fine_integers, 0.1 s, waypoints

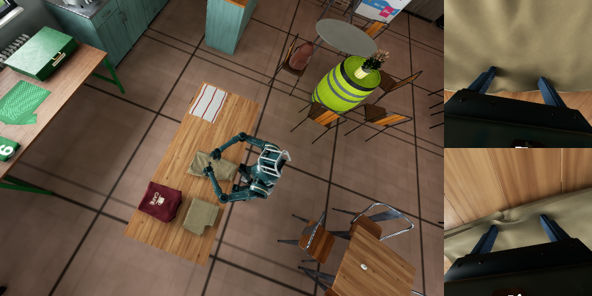R 531 3 797, 0 0 -100, -100 -1 0, 90. L 532 197 797, 0 0 -100, -100 -2 0, 90. Base. Camera 500 635 2724, 0 -37 -93, -92 -37 15
53054,268,79736,22277,-22133,-44,9014,53223,19713,79704,22402,-22006,-6,8977,0,0,0

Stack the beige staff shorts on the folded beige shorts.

53048,263,79204,22353,-22003,-92,8215,53223,19715,79136,22385,-22003,-30,8172,4,15,-2
